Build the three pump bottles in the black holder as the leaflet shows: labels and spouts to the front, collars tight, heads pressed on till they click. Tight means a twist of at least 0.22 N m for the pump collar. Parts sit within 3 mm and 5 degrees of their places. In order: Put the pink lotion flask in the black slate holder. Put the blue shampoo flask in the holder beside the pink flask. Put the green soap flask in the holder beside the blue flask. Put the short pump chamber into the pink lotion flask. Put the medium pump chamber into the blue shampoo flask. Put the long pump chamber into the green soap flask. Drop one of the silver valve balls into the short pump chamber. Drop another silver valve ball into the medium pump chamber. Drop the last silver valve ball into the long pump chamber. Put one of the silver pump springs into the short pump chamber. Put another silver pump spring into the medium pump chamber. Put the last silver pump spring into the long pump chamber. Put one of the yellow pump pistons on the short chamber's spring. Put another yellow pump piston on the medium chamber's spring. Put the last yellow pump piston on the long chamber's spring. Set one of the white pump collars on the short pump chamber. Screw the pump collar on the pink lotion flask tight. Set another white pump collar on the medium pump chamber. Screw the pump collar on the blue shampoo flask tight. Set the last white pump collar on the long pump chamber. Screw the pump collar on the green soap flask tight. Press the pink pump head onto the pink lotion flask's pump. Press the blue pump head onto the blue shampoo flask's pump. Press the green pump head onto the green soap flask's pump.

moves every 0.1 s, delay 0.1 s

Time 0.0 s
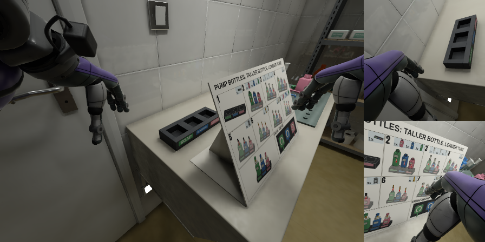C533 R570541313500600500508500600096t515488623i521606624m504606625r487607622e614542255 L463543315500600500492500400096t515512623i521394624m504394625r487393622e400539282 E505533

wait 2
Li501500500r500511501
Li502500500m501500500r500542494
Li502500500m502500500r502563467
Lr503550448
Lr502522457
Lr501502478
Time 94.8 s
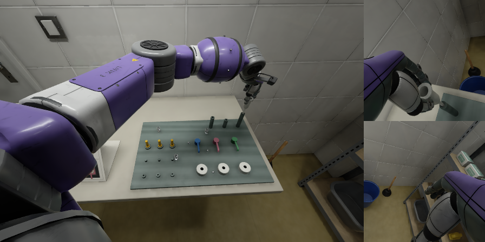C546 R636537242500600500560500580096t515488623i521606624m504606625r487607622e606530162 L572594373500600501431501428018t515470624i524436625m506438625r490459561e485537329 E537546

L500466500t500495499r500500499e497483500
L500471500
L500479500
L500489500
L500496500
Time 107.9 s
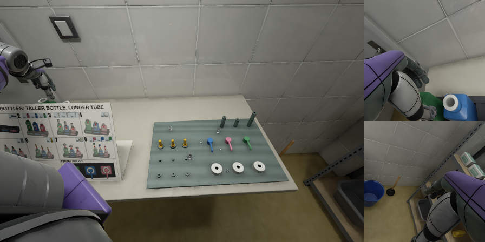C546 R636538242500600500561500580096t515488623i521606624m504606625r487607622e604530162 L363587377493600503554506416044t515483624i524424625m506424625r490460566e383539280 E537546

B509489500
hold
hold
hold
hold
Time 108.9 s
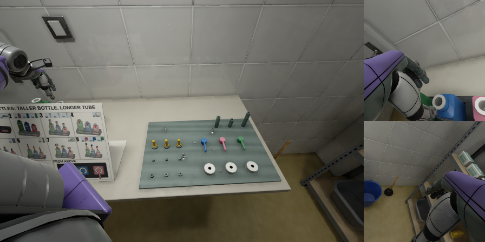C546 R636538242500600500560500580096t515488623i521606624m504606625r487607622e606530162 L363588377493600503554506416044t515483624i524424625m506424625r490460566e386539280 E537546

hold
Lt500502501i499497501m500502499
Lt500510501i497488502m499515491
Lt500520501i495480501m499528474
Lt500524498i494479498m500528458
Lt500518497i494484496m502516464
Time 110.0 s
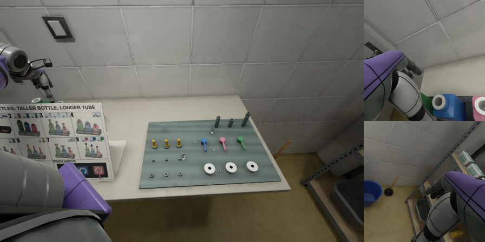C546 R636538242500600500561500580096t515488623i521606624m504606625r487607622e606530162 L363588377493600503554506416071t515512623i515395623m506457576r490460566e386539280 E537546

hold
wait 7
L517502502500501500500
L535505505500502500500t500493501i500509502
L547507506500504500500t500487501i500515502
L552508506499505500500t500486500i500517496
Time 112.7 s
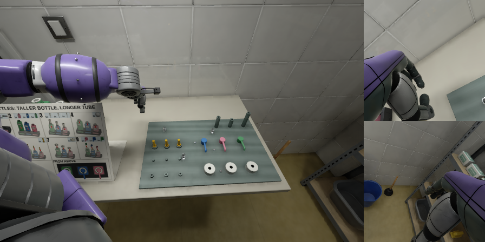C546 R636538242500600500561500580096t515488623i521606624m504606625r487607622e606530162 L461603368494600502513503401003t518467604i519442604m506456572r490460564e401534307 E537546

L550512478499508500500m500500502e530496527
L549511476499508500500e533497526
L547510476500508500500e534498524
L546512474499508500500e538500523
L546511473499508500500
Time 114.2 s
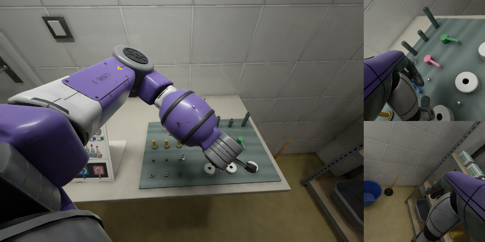C546 R636538242500600500561500580096t515488623i521606624m504606625r487607622e606530162 L534622318493600502468500405011t517472606i518435608m506456575r490460566e469543332 E537546

L513504486500501500500
hold
hold
hold
hold
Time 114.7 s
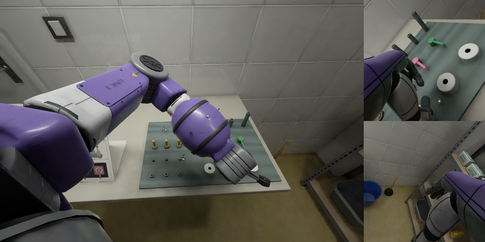C546 R636538242500600500560500580096t515488623i521606624m504606625r487607622e606530162 L539623313493600502466500406011t517472606i518435608m506456575r490460566e478546330 E537546

hold
L499512500
L499524499
L499528499e504515496
L500525499500500499500e504513496
L500521499e502512496
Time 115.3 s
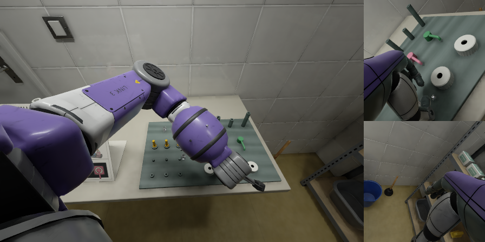C546 R636538242500600500561500580096t515488623i521606624m504606625r487607622e606530162 L538631313493600502466500406011t517472606i518435608m506456575r490460566e478550329 E537546

L500514500e501508497
L500508500
L500503500
hold
hold
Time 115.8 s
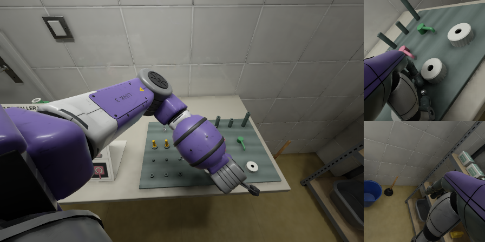C546 R636538242500600500561500580096t515488623i521606624m504606625r487607622e606530162 L538638313494600502466500406011t517472606i518435608m506456575r490460566e479554327 E537546

L500501500
L500502500t500497500i500503500
Lt500495500i500505500
L500501500i500505500
Lt500497500i500505500
Li500505500
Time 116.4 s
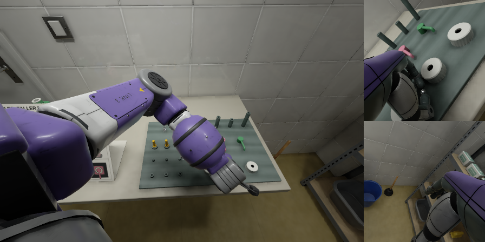C546 R636538242500600500561500580096t515488623i521606624m504606625r487607622e606530162 L538639313494600502466500406005t517468606i518439608m506457574r490460566e479555327 E537546

Lt500498500i500505500
Lt500498500i500505500
Lt500497500i500502500
Lt500500499i500501499m500500499r500500499
Lt501498498i501503498m500500497r500500497
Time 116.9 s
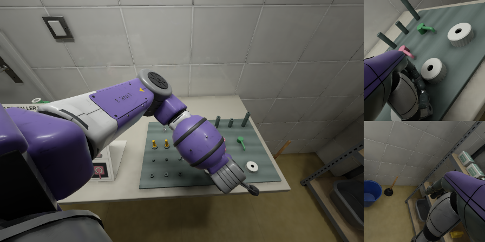C546 R636538242500600500561500580096t515488623i521606624m504606625r487607622e606530162 L538639313494600502466500406000t517465607i519444608m506457574r490460566e479555327 E537546

hold
Lt501496498i501504499m500500497r500500497
Lm500500497r500500497
Lm500500497r500500497
Lm500500497r500500497
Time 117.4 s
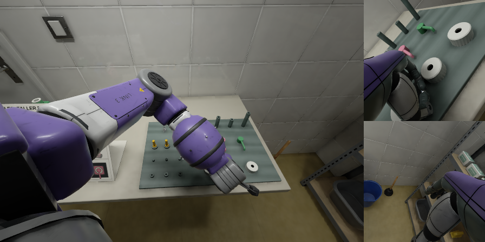C546 R636538242500600500561500580096t515488623i521606624m504606625r487607622e606530162 L538639313494600502466500406000t518465606i519445607m507456570r490460562e479555327 E537546

Lt500496499m500500497r500499497
hold
Lm500499497
Lr500499499
hold
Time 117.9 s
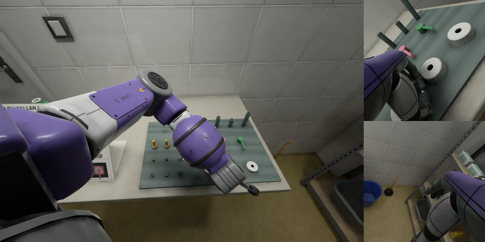C546 R636538242500600500561500580096t515488623i521606624m504606625r487607622e606530162 L538639313494600502466500406000t517465606i519445608m507456566r490459558e479555327 E537546

hold
L500493500
L500485500
L500482501t501498499m500500501
L500485501i500502499m500500502r500500502
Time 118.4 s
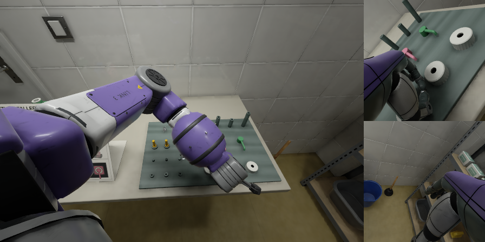C546 R636538242500600500561500580096t515488623i521606624m504606625r487607622e606530162 L538635313494600502466500406000t517465606i519445608m507455564r490458557e479553328 E537546

L500491500
Lm500501502r500501502
hold
hold
L492491509500495500500e493491504
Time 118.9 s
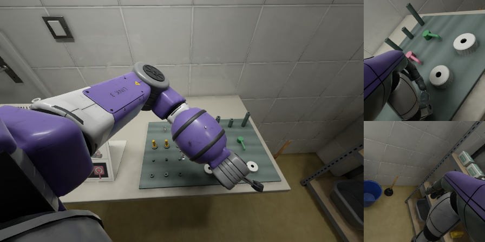C546 R636538242500600500561500580096t515488623i521606624m504606625r487607622e606530162 L538631313494600502466500406000t518465606i519445608m507456567r490459560e478551329 E537546

L483483520500490500500e483486507
L475486528500485500500e474488508
L470493531500483499500e471493506
L467495534500482499500e468493504
L466494534500482500500e467492503
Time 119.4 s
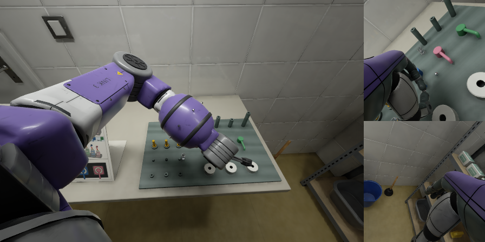C546 R636538242500600500561500580096t515488623i521606624m504606625r487607622e606530162 L526625326494600501490500401000t518465606i519445608m507456567r490459560e467546331 E537546

L465492533500482500500e468492501
L462491532500481500500e466492500
L462490531500482500500e467492498
L460491530500482500500e467492496
L458491530501482500500e468491495
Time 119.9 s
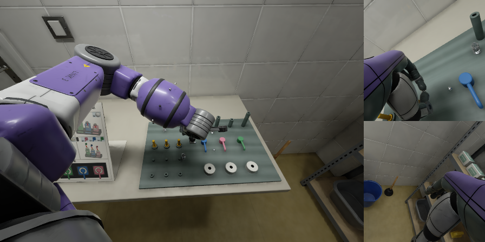C546 R636538242500600500560500580096t515488623i521606624m504606625r487607622e606530162 L506621343495600498524500403000t518465606i519445608m507456567r490459560e449542332 E537546

L456491529501481500500
L454492527500481500500
L455492526500482499500
L453492526501482500500i500503498
L452492524501482500500e475493489
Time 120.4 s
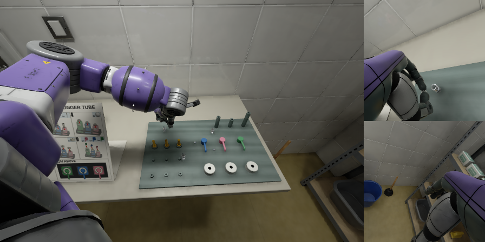C546 R636538242500600500560500580096t515488623i521606624m504606625r487607622e606530162 L481616359497600498557499418000t518465606i519445608m507456567r490459560e431538327 E537546

L450492522501482500500i501504498e475492488
L449492521500481500500t500498499
L449493518500482500500
L448492518501482500500t499497499
L448492515501482500500m500499499r500499499
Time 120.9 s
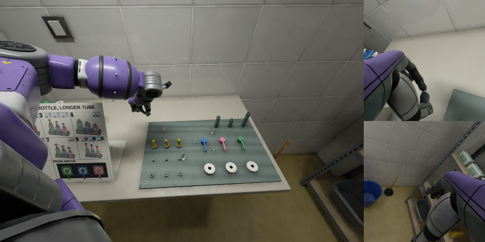C546 R636538242500600500561500580096t515488623i521606624m504606625r487607622e606530162 L457612369499600497579500439000t518465606i519446608m507456567r490459560e417535320 E537546

L447492513501483500500t500497499
L446492512501483500500
L448492510501483501500
L447492508501482501500m500500499
L446492507500482500500t500496499r500500499
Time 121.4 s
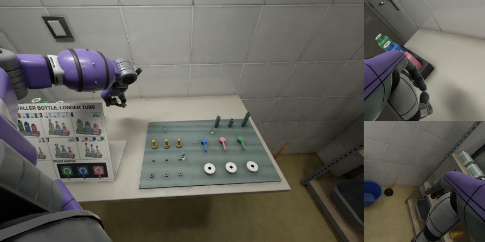C546 R636538242500600500561500580096t515488623i521606624m504606625r487607622e606530162 L428608376500600499595500468000t518465606i519446608m507456566r490458559e407534313 E537546

L447492505500483500500
L446492503501483501500
L447492501501483501500i501504497m500500499
L448493499501484500500t501496498
L455494498501486500500
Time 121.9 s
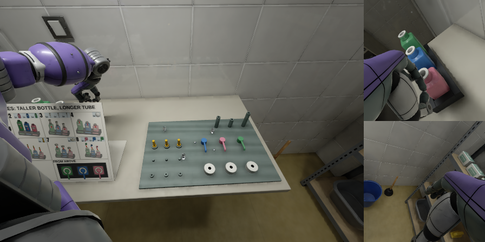C546 R636538242500600500561500580096t515488623i521606624m504606625r487607622e606530162 L395603379500600499600500505000t517465607i520445608m507456565r490458558e404534310 E537546

L466495499501489501500
L482497500500494501500
hold
hold
hold
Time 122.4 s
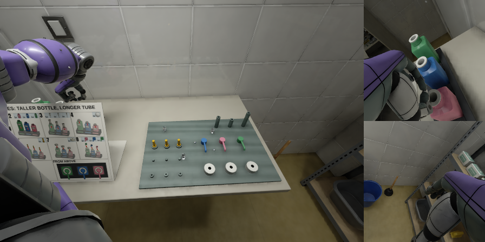C546 R636538242500600500561500580096t515488623i521606624m504606625r487607622e606530162 L383601378500600500598500518000t518465607i520445608m507456565r490458558e404534310 E537546

hold
hold
hold
L499500500
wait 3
L499512500
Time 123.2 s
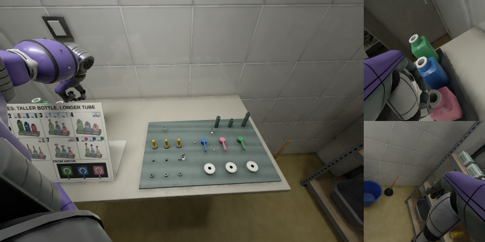C546 R636538242500600500561500580096t515488623i521606624m504606625r487607622e606530162 L383601378500600500598500518000t518465607i520445608m507456565r490458558e404534310 E537546

L499522500501500500500
L500517500
L500508500
L500503500
hold
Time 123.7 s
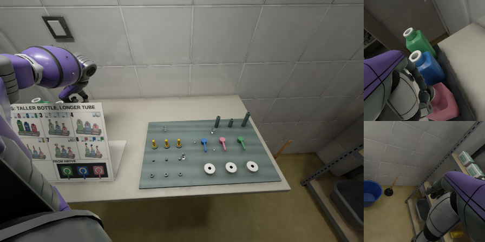C546 R636538242500600500561500580096t515488623i521606624m504606625r487607622e606530162 L382608378500600501598500518000t518465607i520445608m507456565r490458558e405535311 E537546

hold
Lt501497499i500503498
L500499500t500499500i500501500
L500498500t500501500i500499500
L500498500t500502500
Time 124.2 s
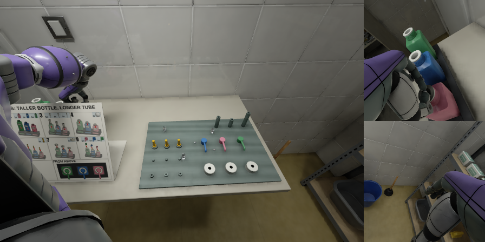C546 R636538242500600500561500580096t515488623i521606624m504606625r487607622e606530162 L382608378500600501598500518000t518465607i519445608m507456565r490458558e405535311 E537546

L500497500t500503500i500498500
L500497500t500506500i499492500m500501504r500501503
L500498500t500506501i499491500m500500506r500501505
Lt499503500i498493500m500500506r500501505
Lm500500505r500501505
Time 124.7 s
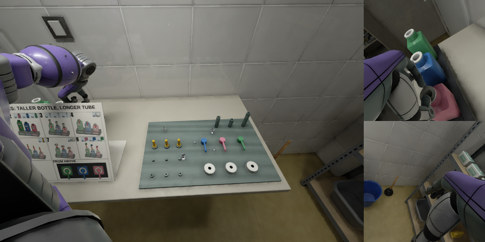C546 R636538242500600500561500580096t515488623i521606624m504606625r487607622e606530162 L382607378500600501598500518010t518471607i519437608m507456569r490459562e404535311 E537546

Lm500500504
L502499500
L512491502500504500500
L525484503500509500500
L538489504500513500500
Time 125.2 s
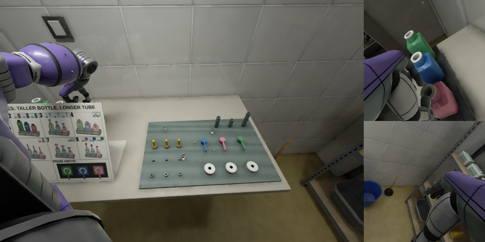C546 R636538242500600500561500580096t515488623i521606624m504606625r487607622e606530162 L386604379500600501599500513011t517471607i517435608m507456574r490460566e404535310 E537546

L546498504500516500500
L551504504499518500500
L552508503499519500500
L551509501500518499500
L552509499500518499500
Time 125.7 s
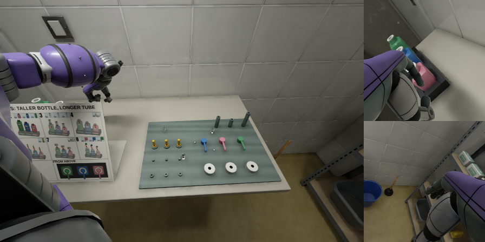C546 R636538242500600500561500580096t515488623i521606624m504606625r487607622e606530162 L412605381499600500598501481011t517471607i517435608m507456574r490460566e404534311 E537546

L550508497500518500500
L551508496500518500500
L551507495500518499500
L550507494500518499500e513500511
L551508492500518500500
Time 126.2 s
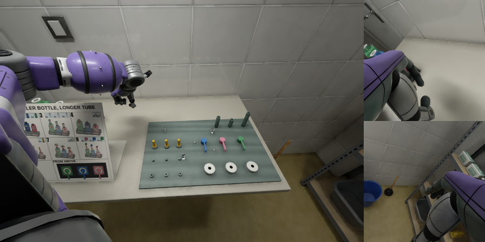C546 R636538242500600500561500580096t515488623i521606624m504606625r487607622e606530162 L440609378500600501586500449011t517471607i517435608m507456574r490460566e410536315 E537546

L550506491500518500500
L549507489499518500500
L549507488499518499500
L549507486500519499500
L546507485500518500500
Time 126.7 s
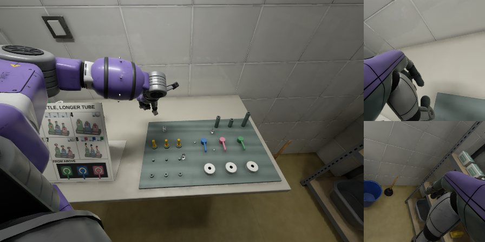C546 R636538242500600500561500580096t515488623i521606624m504606625r487607622e606530162 L468613373500600500564500423011t517471607i517435608m507456574r490460566e419538322 E537546

L546507484500518500500e520503510
L546507483500518500500e522502510
L544506483500518499500e522504509
L545507481500518499500e521506508
L543506480500518500500e524505508
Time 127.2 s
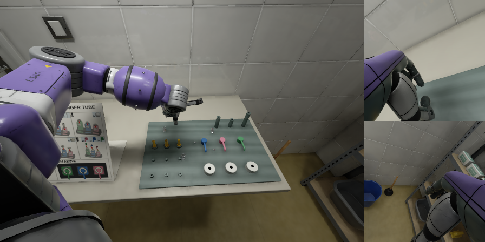C546 R636538242500600500561500580096t515488623i521606624m504606625r487607622e606530162 L493617363500600500533500406011t517471607i517435608m507456574r490460566e430540327 E537546

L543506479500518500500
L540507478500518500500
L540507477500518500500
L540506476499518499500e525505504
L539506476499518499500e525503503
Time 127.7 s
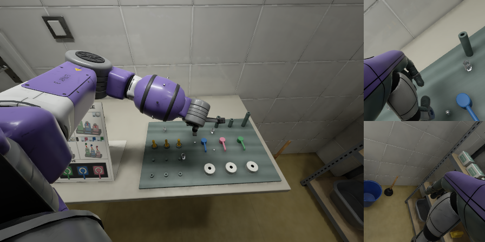C546 R636538242500600500561500580096t515488623i521606624m504606625r487607622e606530162 L516620351500600500499500400011t517471607i517435608m507456574r490460566e444544331 E537546

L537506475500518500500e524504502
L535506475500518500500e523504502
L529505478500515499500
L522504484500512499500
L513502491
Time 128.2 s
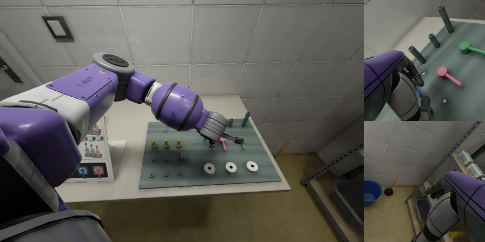C546 R636538242500600500561500580096t515488623i521606624m504606625r487607622e606530162 L533623339500600500471500404011t517471607i517435608m507456574r490460566e457546332 E537546

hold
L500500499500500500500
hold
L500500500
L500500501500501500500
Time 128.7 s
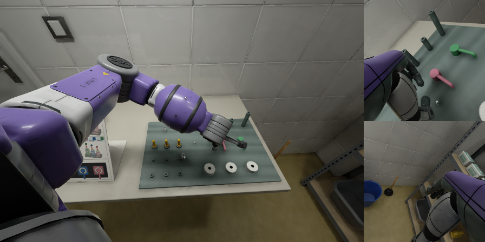C546 R636538242500600500561500580096t515488623i521606624m504606625r487607622e606530162 L536623337500600500465500406011t517471607i517435608m507456574r490460566e459547332 E537546

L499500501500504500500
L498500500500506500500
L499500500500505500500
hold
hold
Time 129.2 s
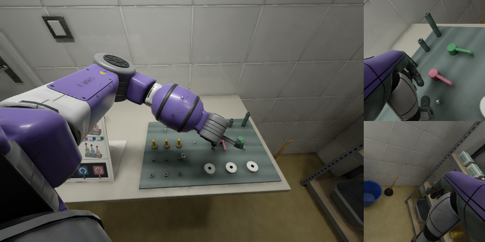C546 R636538242500600500561500580096t515488623i521606624m504606625r487607622e606530162 L536623337500600500459500409011t517471607i517435608m507456574r490460566e457547332 E537546

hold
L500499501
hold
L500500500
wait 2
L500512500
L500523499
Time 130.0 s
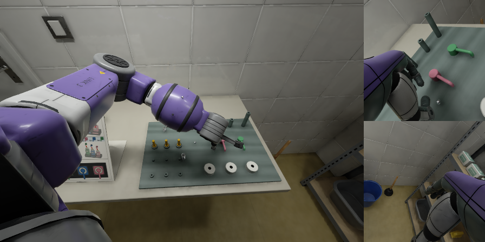C546 R636538242500600500561500580096t515488623i521606624m504606625r487607622e606530162 L536623337500600500459500409011t517471607i517435608m507456574r490460566e457546332 E537546

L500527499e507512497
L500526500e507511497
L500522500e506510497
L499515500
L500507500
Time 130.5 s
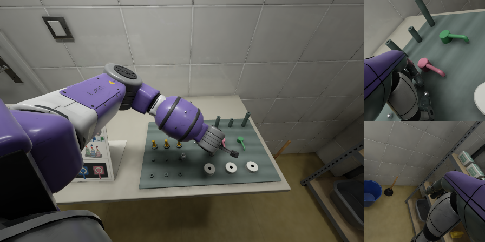C546 R636538242500600500560500580096t515488623i521606624m504606625r487607622e606530162 L536637337500600500459500409011t517471607i517435608m507456574r490460566e460553330 E537546

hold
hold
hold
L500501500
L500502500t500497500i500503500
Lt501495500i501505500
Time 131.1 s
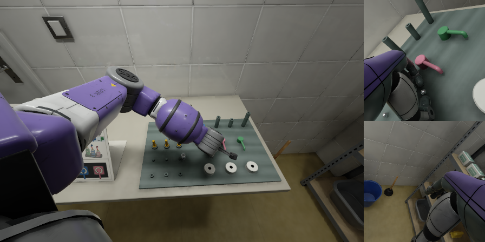C546 R636538242500600500561500580096t515488623i521606624m504606625r487607622e606530162 L536639337500600500459500409011t517471607i517435608m507456574r490460566e461554330 E537546

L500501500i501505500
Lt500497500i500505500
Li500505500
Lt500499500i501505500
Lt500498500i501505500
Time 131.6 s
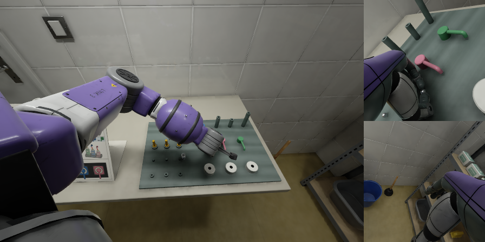C546 R636538242500600500561500580096t515488623i521606624m504606625r487607622e606530162 L536639337500600500459500409001t517466607i518443608m507456574r490460566e461554330 E537546

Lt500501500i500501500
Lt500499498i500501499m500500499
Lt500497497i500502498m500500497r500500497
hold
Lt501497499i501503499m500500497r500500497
